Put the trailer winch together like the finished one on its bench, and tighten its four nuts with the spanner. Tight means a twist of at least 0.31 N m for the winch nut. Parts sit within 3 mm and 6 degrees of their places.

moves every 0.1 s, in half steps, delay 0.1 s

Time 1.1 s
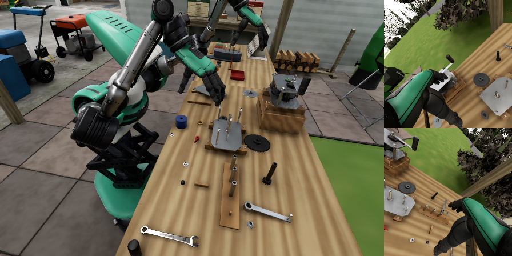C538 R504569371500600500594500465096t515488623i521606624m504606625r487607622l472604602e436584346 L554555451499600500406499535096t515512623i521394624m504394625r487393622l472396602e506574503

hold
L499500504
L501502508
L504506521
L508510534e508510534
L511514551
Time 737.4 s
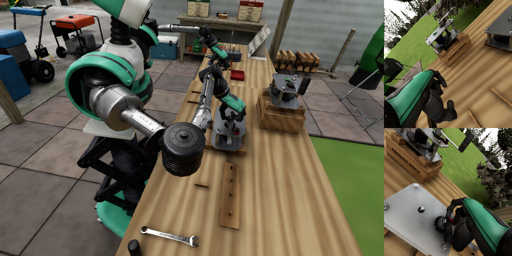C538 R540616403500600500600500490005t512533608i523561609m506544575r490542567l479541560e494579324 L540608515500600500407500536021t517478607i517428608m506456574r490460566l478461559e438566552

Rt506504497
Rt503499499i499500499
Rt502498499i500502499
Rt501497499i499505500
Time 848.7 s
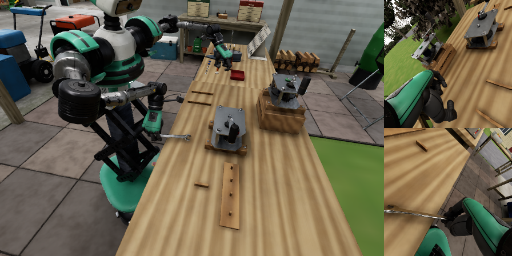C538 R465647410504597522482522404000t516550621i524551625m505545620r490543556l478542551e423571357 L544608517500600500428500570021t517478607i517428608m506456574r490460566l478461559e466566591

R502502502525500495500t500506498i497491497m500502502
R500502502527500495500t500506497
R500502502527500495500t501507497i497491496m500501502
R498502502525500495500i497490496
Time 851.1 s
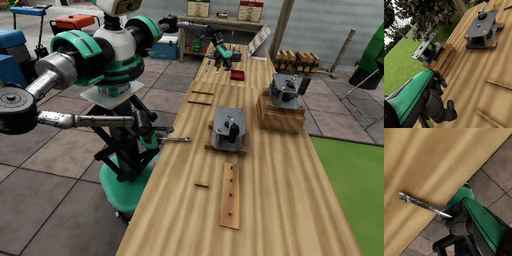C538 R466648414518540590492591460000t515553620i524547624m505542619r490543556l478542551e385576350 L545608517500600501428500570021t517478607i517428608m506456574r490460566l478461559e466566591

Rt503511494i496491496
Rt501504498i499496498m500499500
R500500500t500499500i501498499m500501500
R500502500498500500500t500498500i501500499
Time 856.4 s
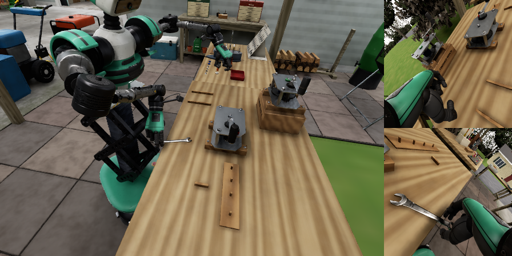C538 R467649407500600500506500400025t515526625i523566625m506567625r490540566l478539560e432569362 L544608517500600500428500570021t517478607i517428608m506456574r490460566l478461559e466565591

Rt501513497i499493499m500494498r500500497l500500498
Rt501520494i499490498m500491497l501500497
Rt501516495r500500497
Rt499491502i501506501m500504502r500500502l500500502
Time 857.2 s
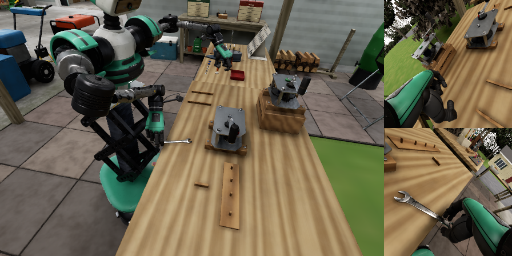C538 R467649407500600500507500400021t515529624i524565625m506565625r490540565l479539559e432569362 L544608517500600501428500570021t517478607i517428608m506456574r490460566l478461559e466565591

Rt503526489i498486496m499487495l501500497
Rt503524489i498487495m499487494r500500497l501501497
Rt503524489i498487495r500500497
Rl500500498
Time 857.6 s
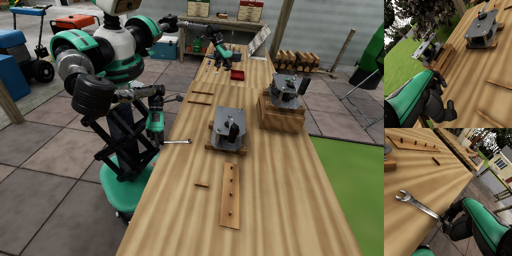C538 R467649407500600500507500400006t515538622i523559624m506560624r491540562l479540555e432569362 L544608517500600500428500570021t517478607i517428608m506456574r490460566l478461559e466565591

Rt502515493i499490496m500493497r499500497l500500498
Rl500500498
Rt499487506i501504502m501506505r500500507l500499506
Rt499492505i500501502m501503504
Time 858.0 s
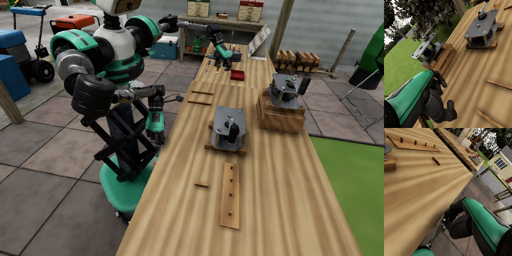C538 R467650407500600500507500400000t516549619i523555623m506553621r490540559l479540553e432569362 L545608517500600501428500570021t517478607i517428608m506456574r490460566l478461559e466565591

Ri500500502m500501503
Rt500501502i500497501m500496501
Rt500503501i500495500m500495500
Rt500502499i500497499m500498499
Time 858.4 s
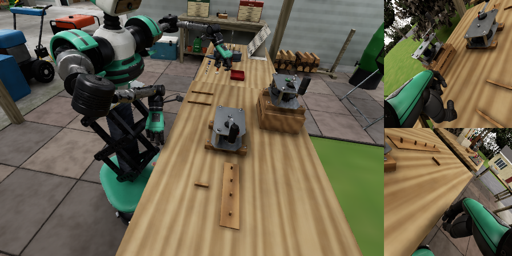C538 R467650407500600500507500400000t515541624i524555626m506554626r490540566l479539560e432569362 L545608517500600500428500570021t517478607i517428608m506456574r490460566l478461559e466565591

Rt502515494i498491497m499493496r500500498l500500498
Rt503526487i497487494m499488493r500500497
Rt504529485i496485493m499486492l501500497
Rt504527486m499487493r500500497l501501497 B497503505
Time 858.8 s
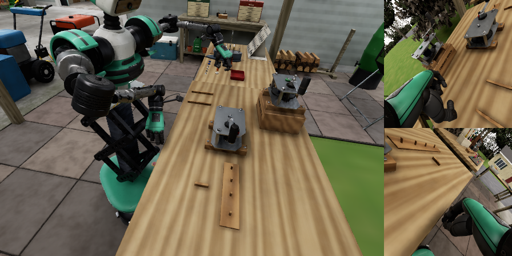C538 R467650407500600500507500400000t515546623i523551625m507551624r490540564l479539558e432569362 L545608517500600500428500570021t517478607i517428608m506456574r490460566l478461559e466565591

Rr500500497 B491510515
Ri501484493r500500497l500500498 B483519528
Rr500500497l500500498 B477526538
Rl500500498 B472530545
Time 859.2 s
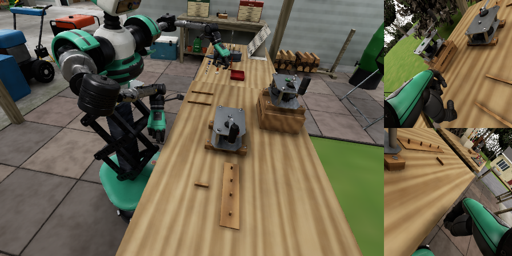C538 R469650416500600501513501401000t512546623i517553625m503549623r491540561l479540555e437569373 L540608530500600501425499566021t517478607i517428608m506456574r490460566l478461559e455565604

Rr500501497l500501498 B471531548
Rl500501498 B472530546
Rr499501498 B476526540
Rr499501499l500501499 B482520530
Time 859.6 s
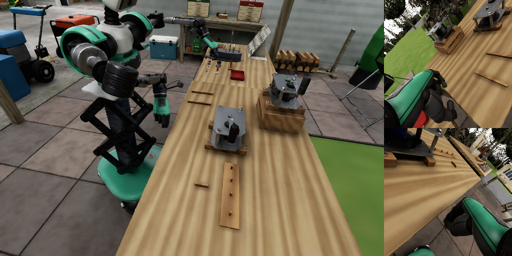C538 R470649442500600500525500403000t512546623i517553625m503549623r491541558l479541552e445569394 L526608565500600500417500555021t517478607i517428608m506456574r490460566l478461559e433565625

Rr499501499l500501499 B490511518
Rr500501499
Rr500501499
Rr500502499
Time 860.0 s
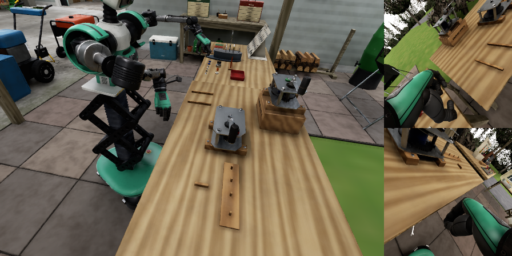C538 R470649451500600499530499404000t512546623i517553625m503549623r490542556l478542551e446569399 L520608576500600500414500552021t517478607i517428608m506456574r490460566l478461559e427565629

hold
Rr500501500
hold
hold
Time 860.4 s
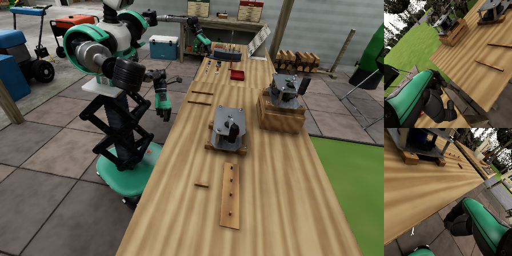C538 R470649450500600500530500404000t512546623i517553625m503549623r490543556l478542551e446569399 L520608575500600500414500552021t517478607i517428608m506456574r490460566l478461559e427565629

hold
hold
hold
R496498497t506526487 L493500503500498500500
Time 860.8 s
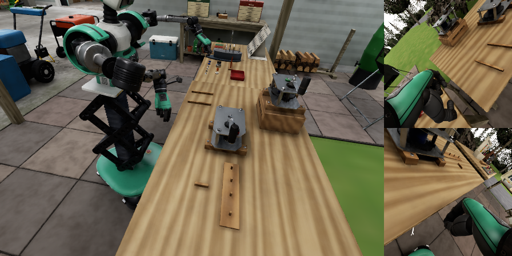C538 R470650450500600500530500404000t512546623i517553625m503549623r490543556l478542551e446569399 L521608575500600501414499552021t517478607i517428608m506456574r490460566l478461559e427565629

R495498493502502500500t505519492i503487495m502493496r500499502l500499501 L487502506500494502500
R491498484504502501500t504501498i505497498m503503499r500499503l500499503 L476508510501488504500
R484500477504504501500t502493501i504501500m502505501r500498508l501497506 L467512516503482507500
R478500467506504501500t501487501i502509500m501511501r500498507l501498507 L454516520502476509500
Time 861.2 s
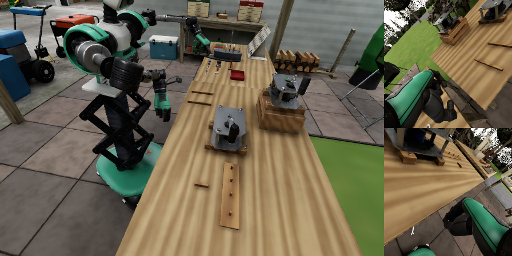C538 R469649448499600502528502404000t515545623i522553625m505552624r490542559l478541553e443569395 L517609576498600501412498547021t517478607i517428608m506456574r490460566l478461559e423564630

R475498461508506501500t500492502i501505501m501505502 L445518524502470511500
R472496454508508501500t500491501i501508500m501508501r500500502 L440520528504468511500
R468496451510508502500t500496500i501503500m500503500r500500502 L438520527504468511500
R467498449510508502500t500492500i500508500m500508500e421492455 L438522527504468511500
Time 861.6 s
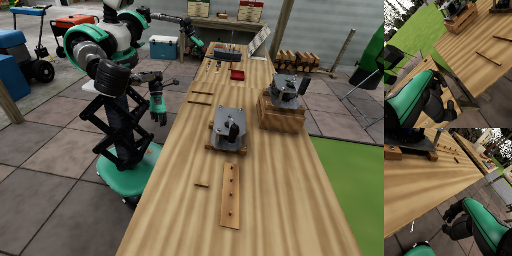C538 R465649441499600506524506403010t515534624i523559626m506559625r490541565l479539559e434569388 L507613581492600502405492530021t517478607i517428608m506456574r490460566l478461559e415561630

R467498449509508504500t500498500i500502500m500502500 L438524525502466511500e448482493
R469498449510508502500t500494500i500506500m500506500 L443530524502466513500
R468504451510508502500t500498500i500502500m500502500 L447540521502468513500
R470514454510508502500t500493500i500507500m500507500e407522477 L456556516500468512500
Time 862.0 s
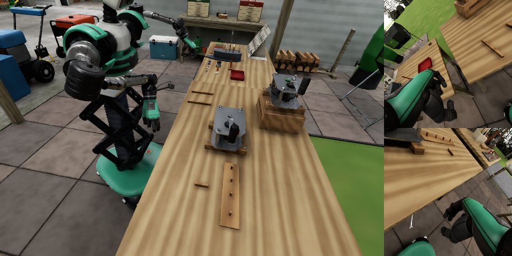C538 R458649431498599514519514403022t515529624i524565625m506565625r490540566l479539559e417568379 L495618586484599500401484506021t517478607i517428608m506456574r490460566l478461559e404556628

R471528460510508502500t500498500i500502500m500502500 L464570510498468512500
R468542466512508502500t500493500i500506500m500506500 L468578508496468513500
R469552470512508500500t500498500i500502500m500502500 L470578509496468513500
R467560471512510500500t500493500i500507500m500507500 L470580511496468511500
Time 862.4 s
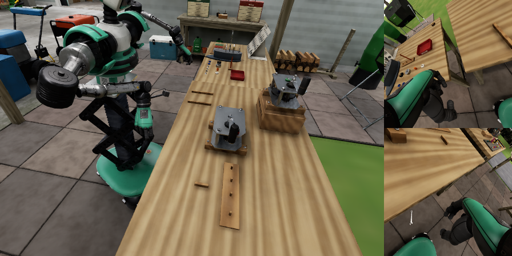C538 R452654422497598522513522403033t515523624i524571625m506571625r490541566l479539559e399572375 L486631588476597494404475484021t517478607i517428608m506456574r490460566l478461559e402554628

R467562471512510500500t500498500i500502500m500502500 L468580508498468512500
R467560471512508500500t500493500i500506500m500506500 L468580508498468512500
R467560471514508501500t501498500i500501500m500501500 L470582509498468512500
R466562473514510503500t501493500i500507500m500506500 L470582509496468511500
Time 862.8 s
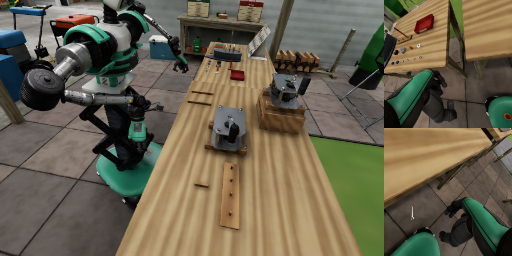C538 R445666417499595531507531405043t514518624i524576625m506576625r490540566l479539559e388574375 L480648590470594485413467464021t517478607i517428608m506456574r490460566l478461559e407555629

R468562474512510500500t500498500i500502500m500502500 L470582509496468511500
R470562476512508500500t500493500i500506500m500507500 L473582505496468511500
R473564479512508500500t500490500i500510500m500510500 L478582500494470509500
R481566484512508500500t500485500i500515500m500515500 L483584495495472507500
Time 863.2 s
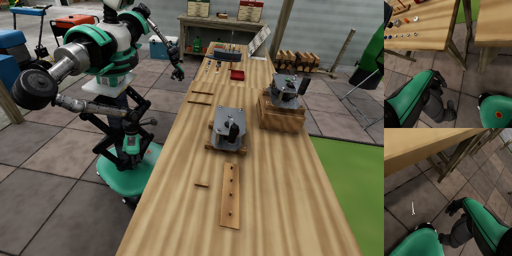C538 R438681412500591541500541409057t515511624i524583626m506583625r490540566l479539559e383575376 L473667591467590473429457445021t517478607i517428608m506456574r490460566l478461559e417561630

R486568489512508500500t500483500i500517500m500516500 L487586492493472507500
R489570492511508498500t500484499i500514499m500516500e531520500 L490588488493472505500
R491572494511508498500i500508498 L490588488491472504500
R491574496510508500500e532534504 L488588486491474504500
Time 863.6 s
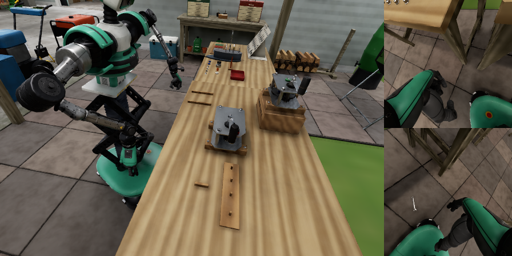C538 R435693410503588547496547412095t515492624i524603625m507602626r490541566l479539559e388577376 L471683589468588463441452435021t517478607i517428608m506456574r490460566l478461559e424568630

R493570495511508498500 L490586488491474504500
R488574498511508498500 L488588488493474505500
R491574496511506498500 L488588490493472505500
R491572496510508500500 L490586488491472504500e545554474
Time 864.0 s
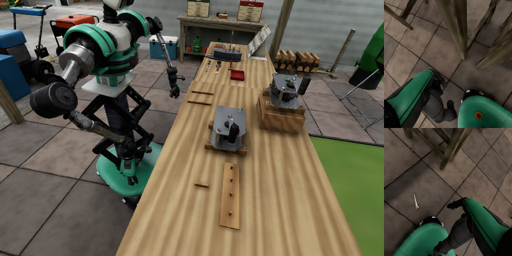C538 R434709409507584554492554416096t515488623i524601626m507606626r490541566l479539559e394585377 L468701586473584452456445429021t517478607i517428608m506456574r490460566l478461559e435578627

R491570494510508500500e524544515 L488588488491472504500
R491566494508508499500 L490586488493474505500
R491564496508506499500 L486584489493474505500
R494552497507504497500 L492570488493476503500
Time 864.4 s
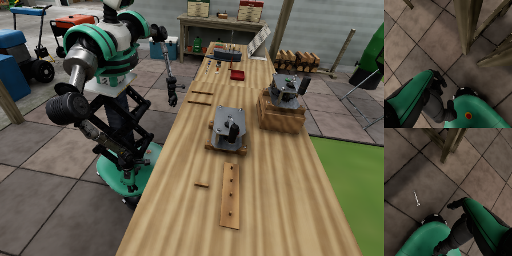C538 R432723409510580560488561421096t515488623i524601626m507607626r490541566l479539559e400594380 L466720583480579442473439426021t517478607i517428608m506456574r490460566l478461559e443591621

R494540497506504499500 L492558490495482503500
R496526497 L495540493497488504500
R500516498502502500500 L496524497500492502500
R498508498 L498512500500496500500
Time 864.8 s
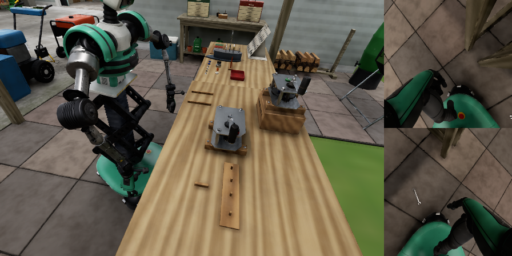C538 R431733408512576563486564425096t515488623i524601626m507607626r490541566l479539559e404601383 L465732581487576437485435425021t517478607i517428608m506456574r490460566l478461559e446601615

hold
hold
hold
hold
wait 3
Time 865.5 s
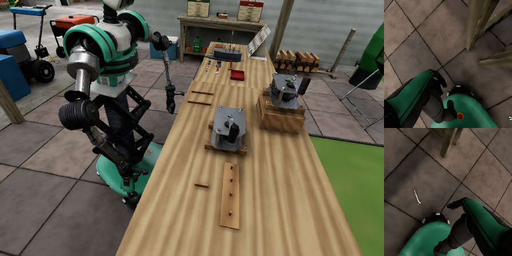C538 R431733408512576563486565425096t515488623i524601626m507607626r490541566l479539559e404601383 L465733581488576436486435425021t517478607i517428608m506456574r490460566l478461559e446602614

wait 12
R500504502 L500504500
R498514502e482520499 L498512500e491516504
R498526502e472536497 L496526499e482532509
R494538499e470546495 L494538501500500502500e482546511
R500546502500500500500e478552498 L498546500e484552507
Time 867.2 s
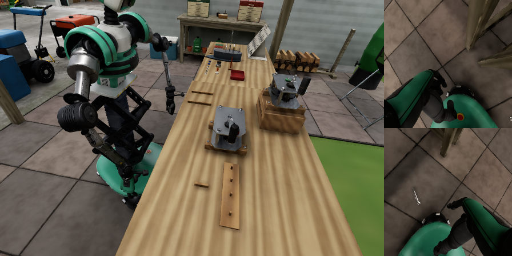C538 R430737409512576563486565425096t515488623i524601626m507607626r490541566l479539559e400607383 L464737581487576436486435425021t517478607i517428608m506456574r490460566l478461559e444608615

R498556500e484560501 L500556500e487560502
R500550500e488556500 L500552502e491554502
R500544500500500500500e491548496 L500544500e495548505
R500542500e493546495 L500540500500500500500e497544508
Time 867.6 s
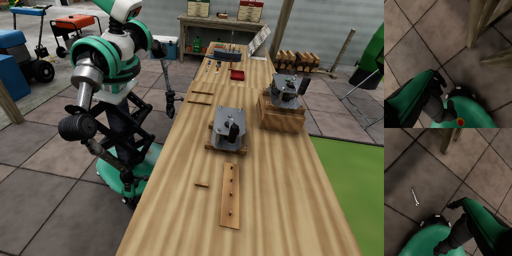C538 R430747409512576563485565425096t515488623i524602626m507607626r490541566l479539559e398616383 L464747581487576436486435425021t517478607i517428608m506456574r490460566l478461559e442617616

R498544500e495548495 L498544500e497546506
R498544500e495548495 L498544502e497548506
R500544500e497548495 L498544500e497548506
R500546502e497548495 L500546500e499548504
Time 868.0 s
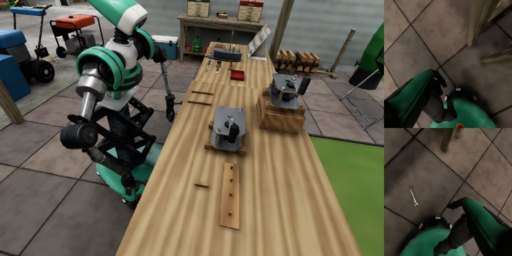C538 R429757409511577563485564425096t515488623i524602626m507607626r490541566l479539559e397628382 L463757581486576436486435425021t517478607i517428608m506456574r490460566l478461559e441629617

R500542500e497544495 L502542500e503544505
R500540498e497544495 L502540500e503542505
R500540498e499544496 L500540500e501542504
R500542502e499544496 L498542500e501544504
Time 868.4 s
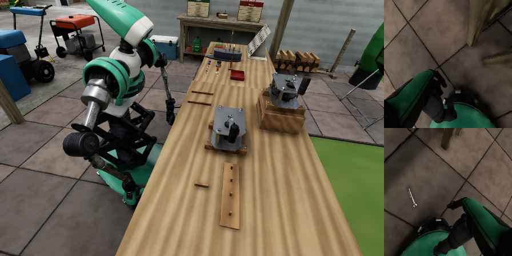C538 R429766408511577563485564425096t515488623i524602626m507607626r490541566l479539559e396638381 L463766581486576437486435425021t517478607i517428608m506456574r490460566l478461559e442638618

R500538500e499542494 L500538500e501542506
R500540500e499542494 L502540500e503542507
R502542498e499544494 L502542500e503544505
R504542501e499544494 L502542500e503544505
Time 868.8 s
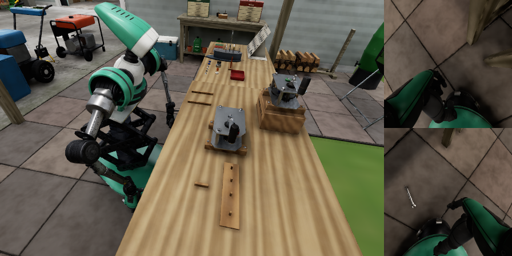C538 R429774408511577563485564425096t515488623i524602626m507607626r490541566l479539559e396644380 L463774581486576436486435425021t517478607i517428608m506456574r490460566l478461559e442644619

R504532499e499536492 L504532499e502536509
R504520499e498526489 L504522499500500498500e502526509
R504508499500500498500 L506508499
R504502501
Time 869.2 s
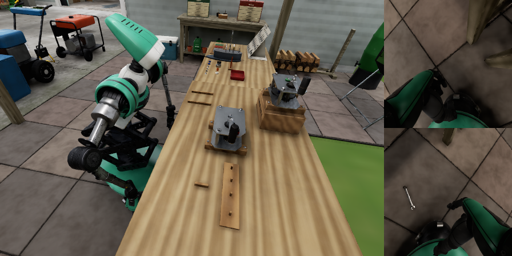C538 R430780408511577563485564425096t515488623i524602626m507607626r490541566l479539559e396652379 L464781581487576437486435425021t517478607i517428608m506456574r490460566l478461559e443652620

hold
hold
hold
hold
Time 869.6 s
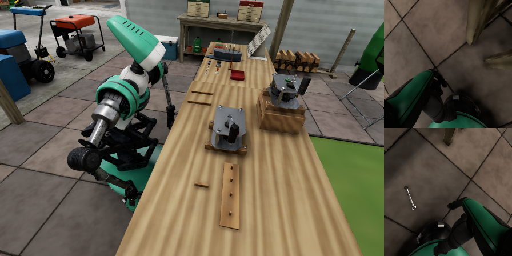C538 R431781408512576563486565425096t515488623i524602626m507607626r490541566l479539559e396652379 L465781581487576437486435425021t517478607i517428608m506456574r490460566l478461559e443652621

hold
hold
hold
hold
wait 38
